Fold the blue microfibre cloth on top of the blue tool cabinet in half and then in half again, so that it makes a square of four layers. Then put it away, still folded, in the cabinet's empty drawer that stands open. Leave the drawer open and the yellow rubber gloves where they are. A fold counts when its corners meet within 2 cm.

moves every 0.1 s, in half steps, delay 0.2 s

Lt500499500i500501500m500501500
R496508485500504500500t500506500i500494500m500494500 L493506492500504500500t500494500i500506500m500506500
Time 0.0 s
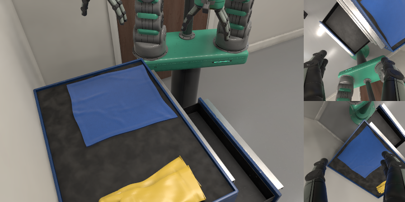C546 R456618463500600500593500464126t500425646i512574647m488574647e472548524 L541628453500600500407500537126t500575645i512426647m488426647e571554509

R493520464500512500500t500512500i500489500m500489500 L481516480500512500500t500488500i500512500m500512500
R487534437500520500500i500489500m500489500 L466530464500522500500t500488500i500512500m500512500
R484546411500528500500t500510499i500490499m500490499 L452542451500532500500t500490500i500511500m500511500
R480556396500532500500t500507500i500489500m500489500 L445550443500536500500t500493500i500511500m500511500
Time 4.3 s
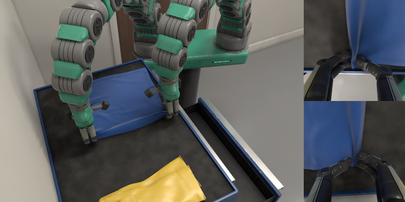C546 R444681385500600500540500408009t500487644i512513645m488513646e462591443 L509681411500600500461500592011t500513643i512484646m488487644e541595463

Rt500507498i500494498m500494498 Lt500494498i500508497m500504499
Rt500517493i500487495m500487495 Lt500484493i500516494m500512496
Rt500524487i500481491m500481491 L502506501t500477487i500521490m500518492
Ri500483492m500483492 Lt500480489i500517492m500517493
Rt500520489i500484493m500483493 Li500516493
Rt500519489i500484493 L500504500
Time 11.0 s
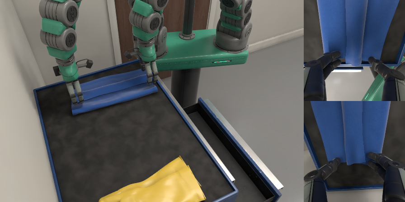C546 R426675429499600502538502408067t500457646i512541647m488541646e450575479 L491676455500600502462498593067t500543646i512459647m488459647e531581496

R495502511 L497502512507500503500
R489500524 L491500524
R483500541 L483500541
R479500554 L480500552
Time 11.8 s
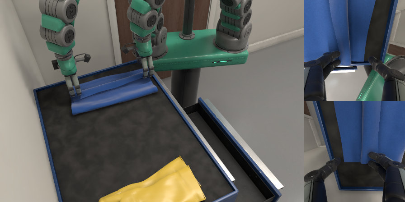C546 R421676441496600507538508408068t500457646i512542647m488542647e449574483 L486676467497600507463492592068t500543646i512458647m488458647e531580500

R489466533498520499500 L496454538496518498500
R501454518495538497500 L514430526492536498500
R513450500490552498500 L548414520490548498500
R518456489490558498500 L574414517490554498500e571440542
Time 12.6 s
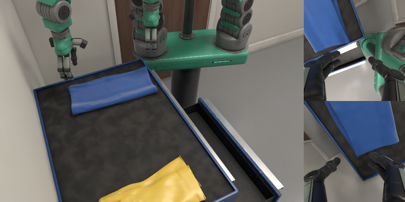C546 R422663447500600500488500401068t500457646i512542647m488542647e452566496 L497655479499600499509501600068t500543646i512458647m488458647e542566517

R523502464500562500500 L611488494501562498500
R526504459500562500500 L617484490501562498500
R527502455500562500500 L620484494501562498500
R528502454500562500500 L617482495501562498500e616490492
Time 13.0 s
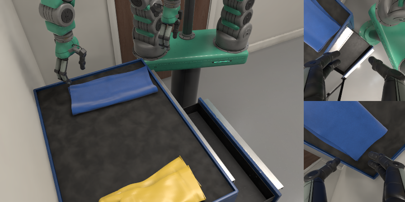C546 R426662441500600500446500416068t500457646i512542647m488542647e458566489 L517652478499600499552501585068t500543646i512458647m488458647e559561517

R526500457499558502500 L605482496499556497500e607496492
R523502464499550502500 L590486496500550496500
R519502473498538499500 L571488493502540496500
R514502480498528499500 L552492493501528498500
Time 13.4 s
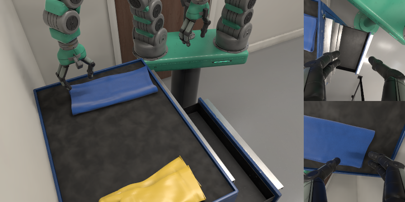C546 R431663432499600501416500446068t500457646i512542647m488542647e464568480 L540649477498600499582502557068t500543646i512458647m488458647e584559516

R508502488500516500500 L529496496501514498500
hold
R500502500
hold
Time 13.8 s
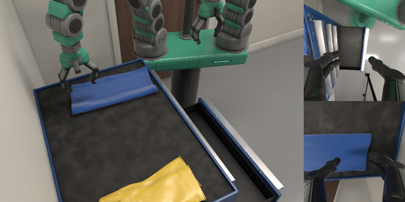C546 R434663428499600500408500462068t500457646i512542647m488542647e467569477 L549648476499600500591501541068t500543646i512458647m488458647e595559516

R499502502t500503500i500497500m500497500
R495512506t500508500i500492500m500492500
R488524512500502500500t500512500i500488500m500488500
R482532516t500512500i500488500m500488500
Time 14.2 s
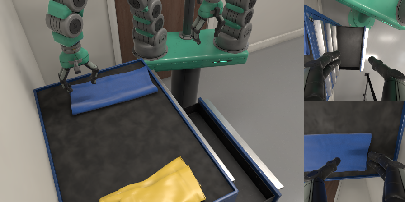C546 R434663428500600500408500462066t500458646i512541647m488541647e467569477 L549648476500600500591501542068t500543646i512458647m488458647e595559515

R479536517500504500500t500503500i500497500m500498500e490514498
R479540512t500513497i500490498m500490498
R482542511t500504500i500496500m500496500
R489540510500502500500t500510498i500492499m500492499
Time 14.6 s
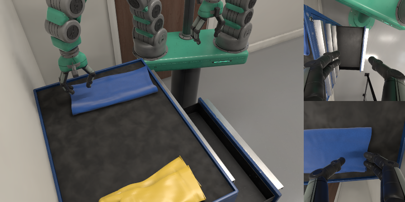C546 R430670431500600500407500464045t500469646i512530647m488531647e464572477 L549648476500600500591500542068t500543646i512458647m488458647e595559515

R494534508t500498501i500500501m500500501
R497526501
R500518500
Ri500501500
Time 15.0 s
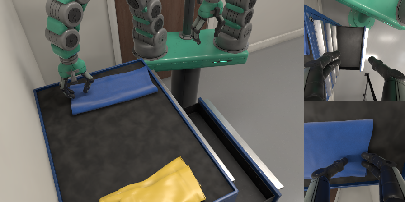C546 R428677433500600501406500465031t500477644i512524646m488524646e462575475 L549648476500600500591501542068t500543646i512458647m488458647e595559515

R500502500
R500502500i500501500
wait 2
R500504500t500498500
Ri500502500
R500504500t500498501m500501500
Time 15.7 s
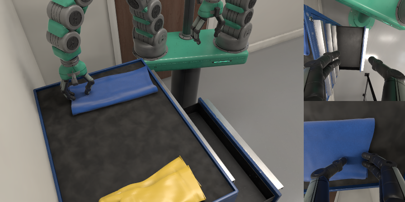C546 R428680433500600500407500465035t500474645i512525646m488526647e462576475 L549648476500600500591500542068t500543646i512458647m488458647e595559515

hold
R500504500
Ri500502501
Rm500502501
hold
Rt500502501i500499501m500499501
Rt500505500i500496500m500495500
R500506500t500506500
Rt500507499i500495500m500495500
Rt500506499i500496500m500495500
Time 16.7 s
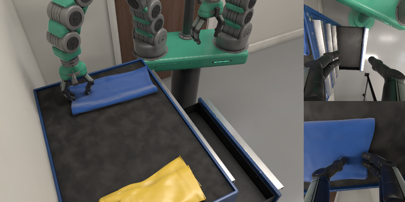C546 R428680433500600500407500464033t500475646i512525647m488525647e462576475 L549648476500600500591500542068t500543646i512458647m488458647e595559515

Rt500506499i500496500m500495500
Rt500505500i500496500m500495500
Rt500504500i500496500m500495500
Rt500504500i500496500m500496500
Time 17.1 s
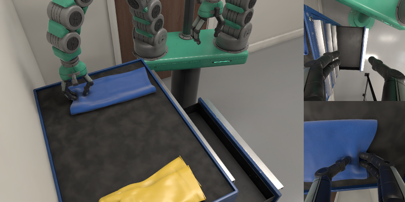C546 R428680433500600500407500464022t500481645i512520646m488519646e462576475 L549648476500600500591500542068t500543646i512458647m488458647e595559515

Rt500505500m500496500
Rt500505500i500496501m500496500
Rt500505500m500496500
Rt500505500i500496501m500496501
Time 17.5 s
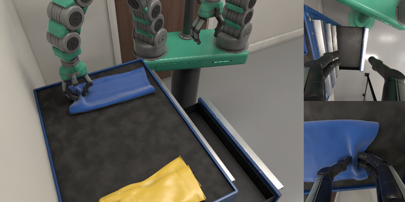C546 R428680433500600500407500464013t500485645i512516646m488515646e462576475 L549648476500600500591500542068t500543646i512458647m488458647e595559515

Rt500506500i500495500m500495500
Rt500501500i500494500m500495500
Rt500501499i500494499m500493499
Ri500493499m500498499
Ri500493499
Rt500503499i500498499m500497499
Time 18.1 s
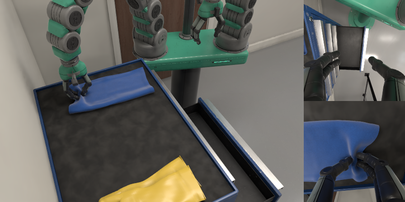C546 R428680433499600500407500464007t500487647i512512647m488511647e462576475 L549648476500600500591500542068t500543646i512458647m488458647e595559515

Rt500514494i500491496m500489496
Rt500524488i500483491m500481492
Rt500530482i500477488m500476488
R500500500
R504490502
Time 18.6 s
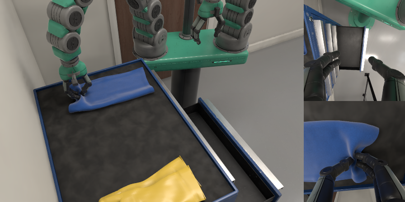C546 R428680433500600500407500464001t500491645i512508646m488510646e461576475 L549648476500600500591500542068t500543646i512458647m488458647e595559515

R511480505
R526460510
R542440515t500525485
R558434522
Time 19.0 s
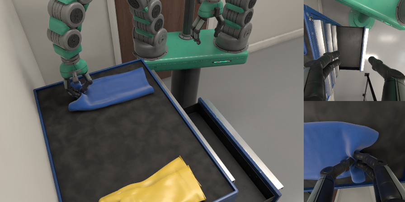C546 R429677434500600500407500464000t500492644i512508646m488509646e463575476 L549648476500600500591500542068t500543646i512458647m488458647e595559515

R570438526
R573448527
R571454527
R562460522
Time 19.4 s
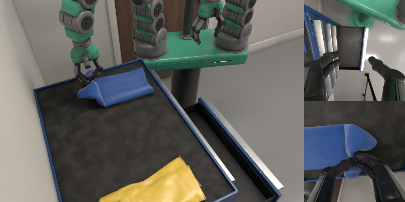C546 R442665438499600500407499464000t500492644i512508646m488508646e474568483 L549648476500600500591500542068t500543646i512458647m488458647e595559515

R553466518
R534478512
hold
R504498502
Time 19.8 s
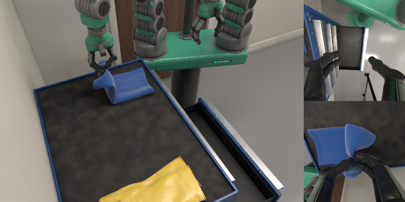C546 R453657443499600500407499464000t500492644i512508646m488508646e486563491 L549648476500600500591500542068t500543646i512458647m488458647e594559515

hold
hold
hold
hold
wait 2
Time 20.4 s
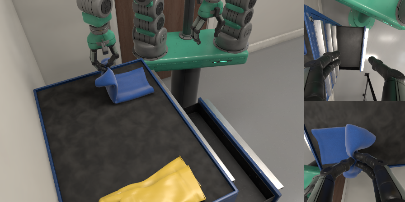C546 R455656443500600500407500464000t500492644i512508646m488508646e487563492 L549648476500600500591500542068t500543646i512458647m488458647e595559515

R512512508
R526524516
R538538522
R546544524
R552550526
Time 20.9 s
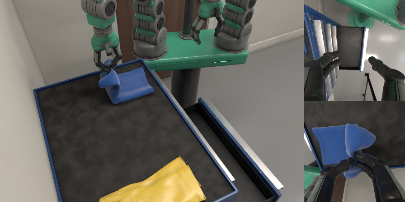C546 R457659445500600500407500465000t500492644i512508646m488508646e489563493 L549648476500600500591500542068t500543646i512458647m488458647e595559515

R555546523
R543534518
R528522511
R513510506
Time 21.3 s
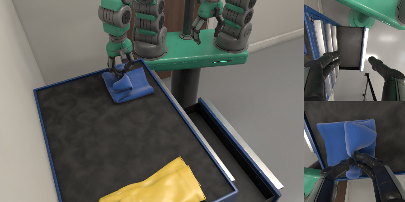C546 R469670450500600500406500465000t500492644i512508646m488508646e497566496 L549648476500600500591500542068t500543646i512458647m488458647e595559515

R504504502
hold
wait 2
R515498500
R528498502
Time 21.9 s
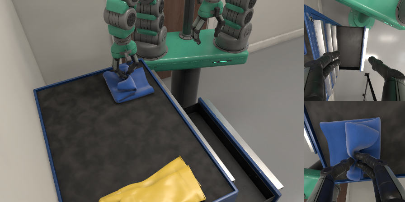C546 R471672451500600500407500464000t500492644i512508646m488508646e499567497 L549648476500600500591500542068t500543646i512458647m488458647e595559515

R524498500
hold
hold
hold
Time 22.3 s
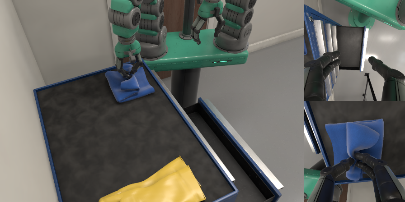C546 R475671451499600500407500465000t500492644i512508646m488508646e502568498 L549648476500600500591500542068t500543646i512458647m488458647e595559515

hold
R500502500501500498500t500524486i500480490m500479490 Lt500497500i500503500m500503500
R500504500502500496500t500509494i500494496m500493496 Lt500495500i500505500m500505500
R500506500502500496500t500482501i500519501m500518501
R500506500500500496500t500466502i500534501m500532501 Lt500495500i500505500m500505500
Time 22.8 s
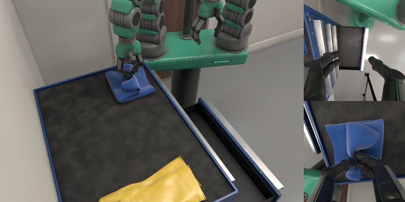C546 R475671451500600501407500465000t500492644i512508646m488508646e502568497 L549648476500600500591500542067t500543646i512458647m488458647e595559515

R500506500501500494500t500461502i500535501m500533500 Lt500495500i500505500m500505500
R500506500t500474500m500525499 Lt500496499i500503499
R500506500502500496500t500489499i500510499m500511499 Lt500486497i500511498m500511498
R500506500502500496500t500498500 Lt500496499i500503499m500503499
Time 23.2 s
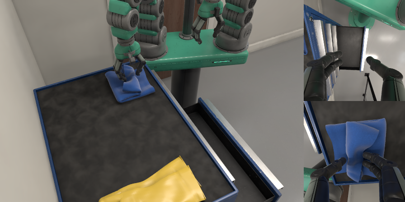C546 R475673451504600501407504464051t500465646i512534647m488533648e499568496 L549648476500600500591501542056t500537646i512464647m488464647e595559515

R499508502503500495500t500501500 Lt500501501i500500501m500499500
R502506501 Lm500496501
R512504503502500496500 Lt500504501
R527502508 Li500499500
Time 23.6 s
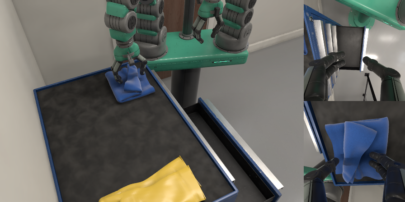C546 R475674451506600503407507465072t500454645i512544646m488544647e496568495 L549648476500600500591501542043t500530645i512470646m488470646e595559515

R542502515
R554500521
R560498523
R560496523
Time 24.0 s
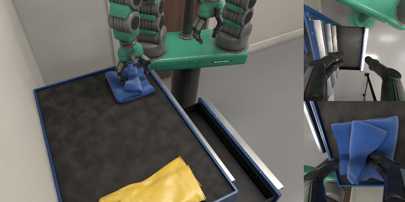C546 R480675453508600503407509465072t500455645i512544646m488544647e499568496 L549648476500600500591500542050t500534646i512467647m488467647e595559515

R557492520
R552480517500500500500
R534450512498500504500
R510422507497500507500 L495500497
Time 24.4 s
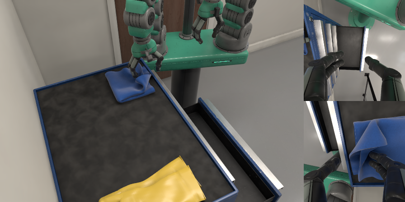C546 R492674458507600503407508465072t500455645i512544646m488544647e508568503 L549648476500600500591500542050t500534646i512467647m488467647e595559515

R471408506496500509500 L464502488500502500500
R432414513498500510500 L428504475
R396438516 L396508467500504500500
R375460517501500503500 L381510462
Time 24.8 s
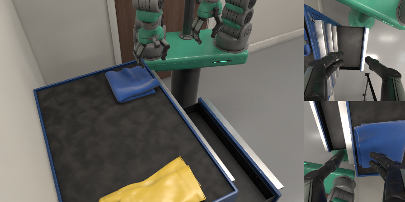C546 R495660460503600500407503464072t500455645i512544646m488544647e515564513 L546647475500600500591501541050t500534646i512467647m488467647e592559514

R362476517 L369508459497504501500
R359480518 L366510460497504501500
R359480518 L367510458
R362480517 L371508460499504502500
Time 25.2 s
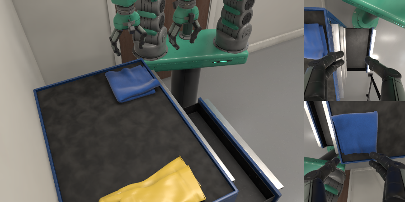C546 R471650463500600500407500464072t500455645i512544646m488544647e502558514 L523649468500600501592500539050t500534646i512467647m488467647e569562506

R364482517 L372510463
R372482520 L375514464497504503500
R377480518 L384520466497504503500
R380480517 L390526467
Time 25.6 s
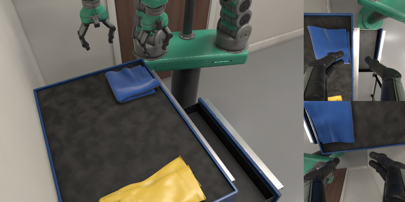C546 R443646467501600500407501464072t500455645i512544646m488544647e481555513 L496650460500600501593499537050t500534646i512467647m488467647e543569498

R384484517 L396532467
R389484517 L402536470
R405492515 L415534474497500503500
R424494511 L434532480
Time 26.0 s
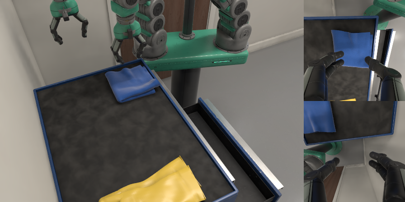C546 R419641471501600500407501464072t500455645i512544646m488544647e462555513 L473654453500600501594500535050t500534646i512467647m488467647e521582492

R453498507 L458522485
R477500502 L481512493
hold
hold
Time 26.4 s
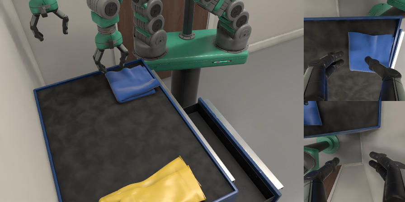C546 R403640474501600500407501464072t500455645i512544646m488544647e450557513 L459660449499600499594501535050t500534646i512467647m488467647e507595489

R500500500
L502508496
L504522491502500496500
L509536486501500494500
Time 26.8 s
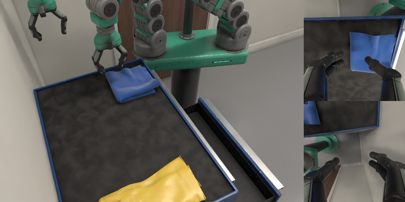C546 R402640474500600500407500464072t500455645i512544646m488544647e450557513 L459660449499600499594501535050t500534646i512467647m488467647e507595489

L509546485502500492500
L509550485502500490500
L508554484503500488500
L505550489505500489500
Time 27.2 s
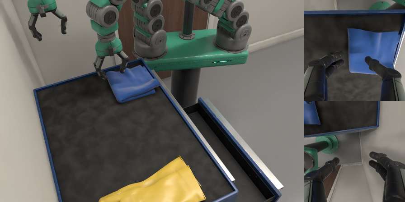C546 R402640474500600500407500464072t500455645i512544646m488544647e450557513 L460667446503600500594498535050t500534646i512467647m488467647e506599486

L503544493506500492500
L502534496
L501524498501500498500
L500512500
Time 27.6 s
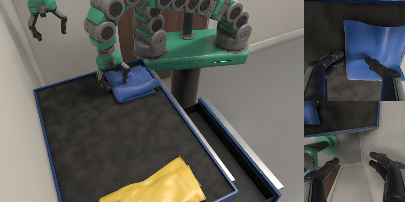C546 R402640474500600500407500464072t500455645i512544646m488544647e450557513 L462676444510599503593490535050t500534646i512467647m488467647e501609482

L501508498
hold
hold
Lt500495500i500505500m500505500
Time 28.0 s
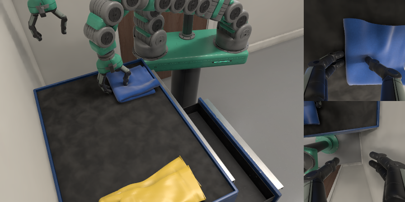C546 R402640474500600500407500464072t500455645i512544646m488544647e450557513 L462680444511599504593488535049t500534645i512467646m488467646e500610482

L500504500
hold
L498502499t500495500i500505500m500505500
Lt500501500i500505500m500505500
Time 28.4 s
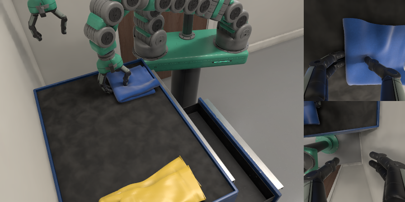C546 R402640474500600500407500464072t500455645i512544646m488544647e450557513 L462680444511599504593488535044t500532645i512471646m488471647e501610482

L499504497t500501500i500505500m500505500
Li500505500m500505500
L500502500i500505500m500505500
Li500505500m500505500
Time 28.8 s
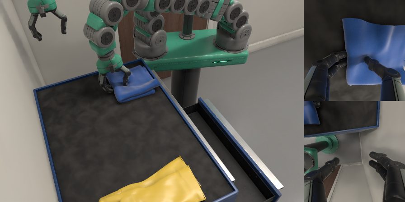C546 R402640474500600500407500464072t500455645i512544646m488544647e450557513 L462680444512599504593488535039t500532645i512476646m488476646e500610482

Li500505500m500505500
Li500505500m500505500
Li500505500m500505500
Li500505500m500505500
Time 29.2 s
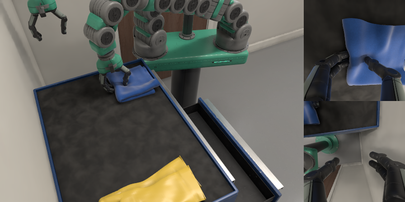C546 R402640474500600500407500464072t500455645i512544646m488544647e450557513 L462680444512599504593488535035t500532645i512480646m488480647e500610482

Li500505500m500505500
Li500505500m500505500
Li500505500m500505500
Li500505500m500506500
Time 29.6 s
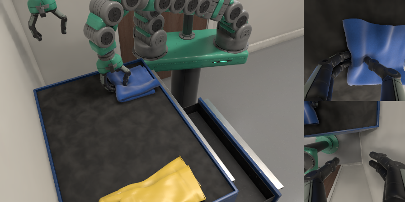C546 R402640474500600500407500464072t500455645i512544646m488544647e450557513 L462680444512599504593488535029t500532645i512486647m488486647e500610482

L501504498i500505500m500506500
Li500506500m500506500
Li500506499m500507499
L498502499i500506499m500507499
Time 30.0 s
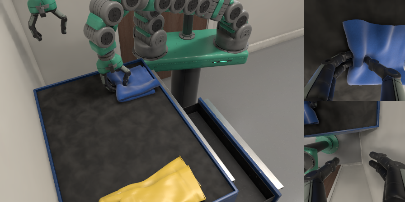C546 R402640474500600500407500464072t500455645i512544646m488544647e450557513 L462680444512599504593488535025t500532645i512491647m488491647e500610482

Li500506499m500507499
Li500506500
Lt500494499i500504498m500505498
Lt500482495i500512493m500512493
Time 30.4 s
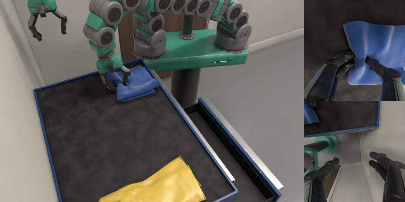C546 R402640474500600500407500464072t500455645i512544646m488544647e450557513 L462680444512599504593488535020t500533645i512496647m488497647e500611482

Lt500471490i500519488m500520488
L500496500t500470489i500519489m500520488
L504484502498500504500i500516491
L508466502497500507500t500473490
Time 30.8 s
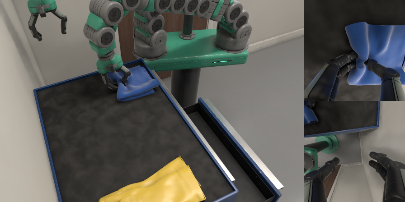C546 R402640474500600500407500464072t500455645i512544646m488544647e450557513 L462680444512599504593488535008t500527644i512503643m488502644e500610482

L514440502496500514500i500517491m500518490
L521422507496500514500m500519489
L528412511496500514500
L534420512496500509500t500474489i500518489
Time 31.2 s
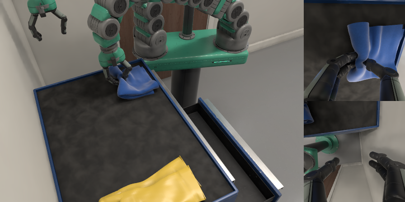C546 R402640474500600500407500464072t500455645i512544646m488544647e450557513 L464672444505600502593494535006t500525644i512502644m488502645e505603483

L542422513
L545424517m500520488
L547428517
L545436517
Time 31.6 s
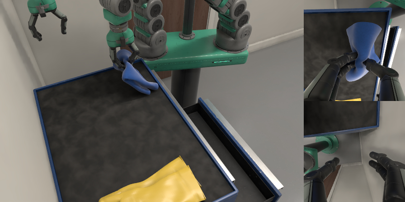C546 R402640474500600500407500464072t500455645i512544646m488544647e450557513 L471655447499600499594501535006t500525644i512502645m488502645e517587488

L540444514
L532454512
L516474508
L505492503
